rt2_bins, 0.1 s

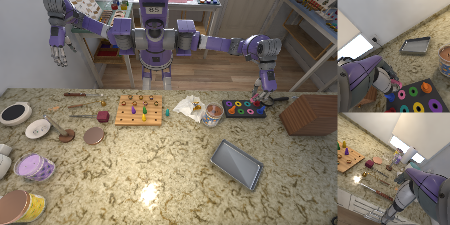R 297 -437 207, 0 0 -100, 99 -12 0, 96, tips 15 -12 123, 21 106 124, 4 106 125, -13 107 122. L 538 489 150, 0 -1 -100, -98 -19 0, 8, tips 16 -33 125, 23 -55 125, 7 -56 126, -10 -42 56. Base. Camera 1003 16 694, -57 6 -82, 5 100 4

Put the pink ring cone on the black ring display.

0 128 128 128 128 128 128 0 128 128 128 128 128 128 128 128 128 128 128 128 127 134 119 127 128 131 255 128 128 128 128 128 128 128 128 128 128 128 128 128 128 128
